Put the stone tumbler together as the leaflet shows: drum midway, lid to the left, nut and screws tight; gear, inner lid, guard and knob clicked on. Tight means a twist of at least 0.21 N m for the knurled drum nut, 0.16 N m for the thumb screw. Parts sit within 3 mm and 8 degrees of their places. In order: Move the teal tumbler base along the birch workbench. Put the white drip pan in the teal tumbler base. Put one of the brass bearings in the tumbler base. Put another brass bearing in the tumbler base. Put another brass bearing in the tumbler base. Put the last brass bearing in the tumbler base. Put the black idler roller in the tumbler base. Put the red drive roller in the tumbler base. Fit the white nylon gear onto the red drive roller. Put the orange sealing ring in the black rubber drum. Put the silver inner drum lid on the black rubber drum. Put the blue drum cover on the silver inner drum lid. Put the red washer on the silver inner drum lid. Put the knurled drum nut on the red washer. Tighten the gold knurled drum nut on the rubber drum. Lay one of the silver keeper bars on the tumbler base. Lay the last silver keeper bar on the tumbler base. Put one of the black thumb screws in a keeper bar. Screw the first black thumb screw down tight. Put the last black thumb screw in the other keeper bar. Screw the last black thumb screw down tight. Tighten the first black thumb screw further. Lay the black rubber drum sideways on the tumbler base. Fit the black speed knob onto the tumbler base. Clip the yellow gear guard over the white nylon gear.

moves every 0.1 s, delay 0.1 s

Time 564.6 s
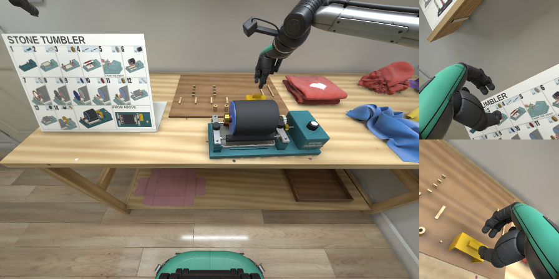C550 R543563369500600500506500600022t515528624i523565626m506565625r490540566l478539560e597515278 L416506344491587548515549414038t515480625i524427625m506427625r490460566l479461559e375516240 E500534

hold
hold
hold
R501506500500499499500
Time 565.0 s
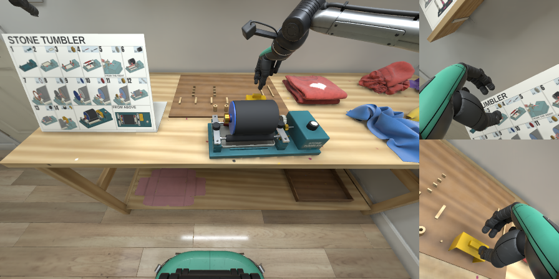C550 R543563369500600500506500600022t515528624i523565626m506565625r490540566l478539560e597516278 L416506344491587548515549414038t515480625i524427625m506427625r490460566l479461559e375516240 E500534

R502513500
R502521500500499499500
R501524500
R500520499
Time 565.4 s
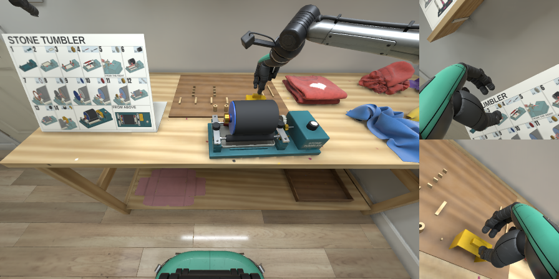C550 R544570369501600500505500600022t515528624i523565626m506565625r490540566l478539560e598519278 L416506344491587548515549414038t515480625i524427625m506427625r490460566l479461559e375516240 E500534

R500512499t500503500i500495500m500497500e501500499
R500505500t500505500i500493500m500495500e500497499
R500502500i500493499m500495500
Rt500505500i500493499m500495500
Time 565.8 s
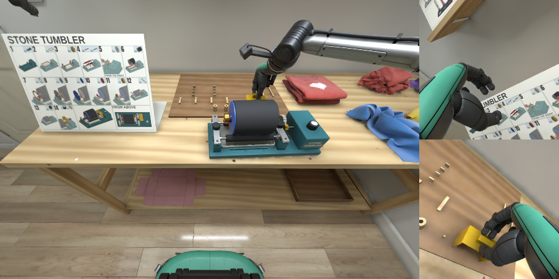C550 R544574369501600500505500600015t515531624i524561626m506561626r490540566l478539560e598519278 L416506344491587548515549414038t515480625i524427625m506427625r490460566l479461559e375516240 E500534

Rt501500500i500498499m500495500
Rt500498500m500494500
Rt500501500i500499500m500499500
Rt501508498i500496499m500498498r500500499l501500499
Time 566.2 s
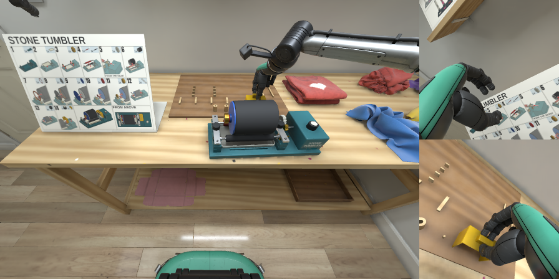C550 R544574369501600500505500600011t515531625i524558625m506556626r490540566l478539560e598519278 L416506344491587548515549414038t515480625i524427625m506427625r490460566l479461559e375516240 E500534

Rt501514496i499494498m500497497r500500497l501500497
R500500500t502517495i499493498m500494497
R500497500t501515495r500500497l501500497
R500493500r500500497l501500497
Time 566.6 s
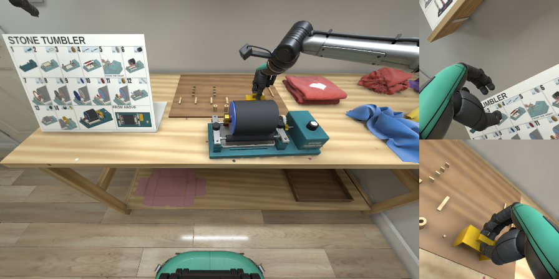C550 R544574369501600500505500600008t515534624i524556625m506557625r490540563l479539557e598519278 L416506344491587548515549414038t515480625i524427625m506427625r490460566l479461559e375516240 E500534

R500488500t501513496i498493497r500500497
R500481500m499493497r500500497l500500498
R500476499t502513496r500500497l500500498
R499478499
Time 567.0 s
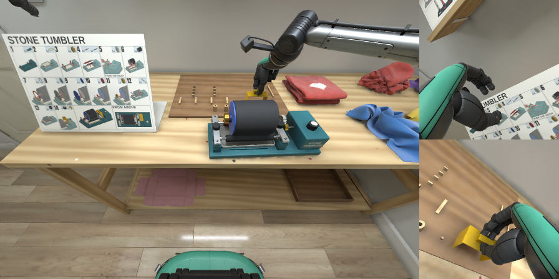C550 R544568369501600500505500600007t515534624i524556625m506557625r490540560l479539554e598518278 L416506344491587548515549414038t515480625i524427625m506427625r490460566l479461559e375516240 E500534

R500484499r500501498l500501498
R500491500
hold
Rr499501499l500501499
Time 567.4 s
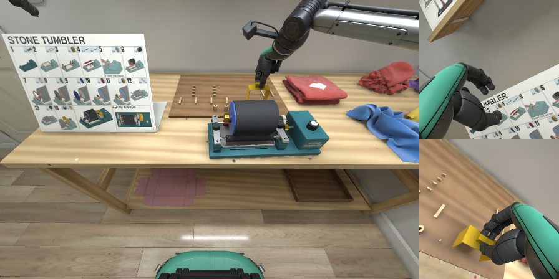C550 R544563369501600500505500600007t515534624i524556625m506557625r490541557l479541552e597516278 L416506344491587548515549414038t515480625i524427625m506427625r490460566l479461559e375516240 E500534

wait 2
R501493497500496500500r500501499l500501499
R503486494500491500500
R505476491500486500500
R507471488500483500500
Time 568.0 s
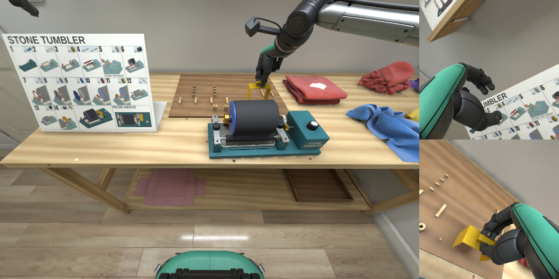C550 R544560368501600500499500600007t515534624i524556625m506557625r490542556l478542551e599515276 L416506344491587548515549414038t515480625i524427625m506427625r490460566l479461559e375516240 E500534

R507467486500481501500
R507467486500481501500e512494488
R507468487500481500500e509494488
R508470487500481500500e507496491
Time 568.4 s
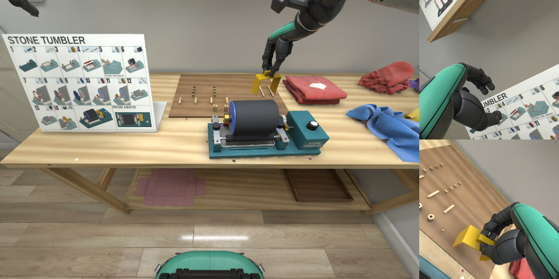C550 R547546362501600501471500596007t515534624i524556625m506557625r490542556l478542551e605513271 L416506344491587548515549414038t515480625i524427625m506427625r490460566l479461559e375516240 E500534

R508479486500481500500e507500493
R508488486499481501500
R507495487499481501500
R507499487500481500500
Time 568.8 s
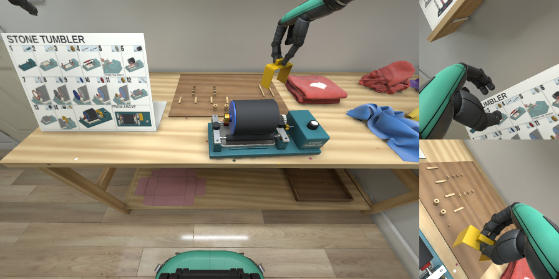C550 R550538357500600500447500585007t515534624i524556625m506557625r490542556l478542551e608514268 L416506343491587548515549414038t515480625i524427625m506427625r490460566l479461559e375516240 E500534

R507500487500480500500
R507500487500480500500
R507500487499481500500
R507500486499481500500
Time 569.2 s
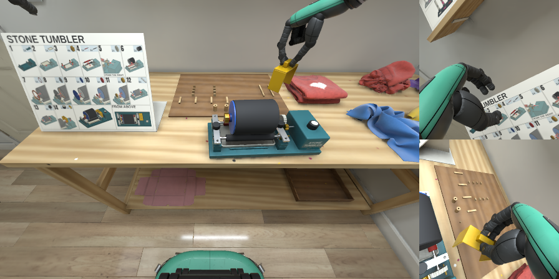C550 R553538352500600501428500569007t515534624i524556625m506557625r490542556l478542551e609516266 L416506344491587548515549414038t515480625i524427625m506427625r490460566l479461559e375516240 E500534

R508500487500481500500
R507502487500481500500e502502498
R507506487500481500500e502502498
R507510487499481500500
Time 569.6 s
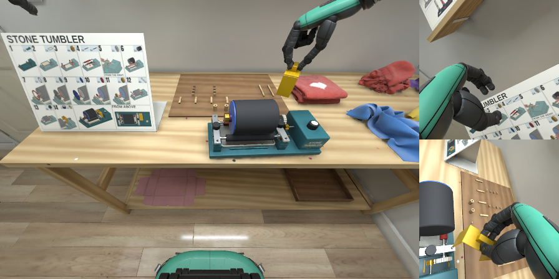C550 R556539346500600500411500545007t515534624i524556625m506557625r490542556l478542551e611518265 L416506344491587548515549414038t515480625i524427625m506427625r490460566l479461559e375516240 E500534

R507513486499481500500t501513496m500494497r500501500
R507513487499481500500
R507513487500481500500
R507513487500481500500
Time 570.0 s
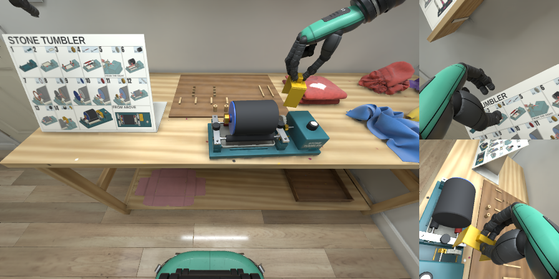C550 R558544342500600500403500522007t515534624i524556625m506557625r490543556l478542551e611521265 L416506344491587548515549414038t515480625i524427625m506427625r490460566l479461559e375516240 E500534

R506516489500484500500
R505520492499488500500
R502520496
R501516498499498500500
